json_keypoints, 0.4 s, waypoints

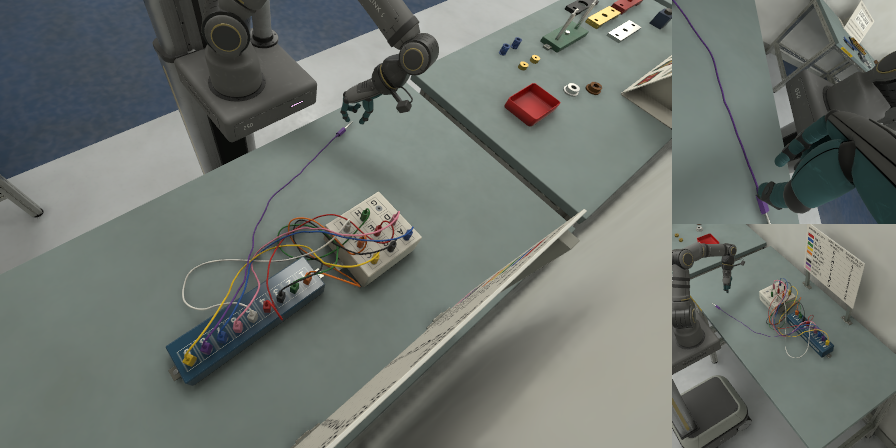R 374 144 132, -1 7 -100, -73 -69 -4, 11, tips 13 23 105, 13 57 106, 6 37 62. Base. Camera 804 -329 747, -33 36 -87, 62 78 10
{"arm": {"points": [375.5, 135.5, 251.8, 385.7, 154.8, 132.8, 362.9, 133.2, 131.5], "thumb": [12.8, 22.6, 104.8], "index": [12.7, 56.6, 105.6], "middle": [5.7, 36.8, 62.1]}, "base": [0.0, 0.0, 0.000]}

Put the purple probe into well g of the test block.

{"arm": {"points": [346.7, 107.9, 196.7, 337.8, 167.2, 91.6, 309.4, 153.9, 91.2], "thumb": [12.6, 22.7, 104.9], "index": [12.6, 56.4, 105.6], "middle": [5.6, 37.0, 61.7]}, "base": [0.0, -0.2, 0.000]}
